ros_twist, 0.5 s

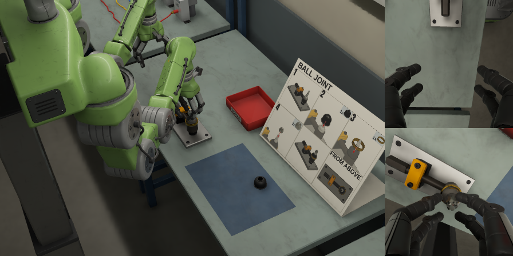R 416 205 110, 0 0 -100, 50 -87 0, 20, tips 18 -17 146, 18 19 147, -18 17 146, -18 -17 147. L 413 471 180, 0 -1 -100, -100 0 0, 90, tips 18 53 146, 18 -53 146, -18 -53 146, -18 53 146. Base. Camera -70 -1061 1260, 27 69 -67, 90 -43 -8

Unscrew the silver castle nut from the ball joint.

right_twist: {linear: {x: -0.013, y: -0.007, z: 0.001}, angular: {x: 0.00, y: 0.00, z: -0.32}}
right_gripper: {position: 0.032}
right_thumb: {thumb_x: 0.000, thumb_y: -0.002, thumb_z: 0.000}
right_index: {index_x: 0.000, index_y: 0.002, index_z: 0.000}
right_middle: {middle_x: 0.000, middle_y: 0.002, middle_z: 0.000}
right_ring: {ring_x: 0.000, ring_y: -0.002, ring_z: 0.000}
left_twist: {linear: {x: 0.000, y: 0.000, z: 0.000}, angular: {x: 0.00, y: 0.00, z: 0.00}}
left_gripper: {position: 0.090}
left_thumb: {thumb_x: 0.000, thumb_y: 0.000, thumb_z: 0.000}
left_index: {index_x: 0.000, index_y: 0.000, index_z: 0.000}
left_middle: {middle_x: 0.000, middle_y: 0.000, middle_z: 0.000}
left_ring: {ring_x: 0.000, ring_y: 0.000, ring_z: 0.000}
cmd_vel: {linear: {x: 0.000, y: 0.000}, angular: {z: 0.000}}
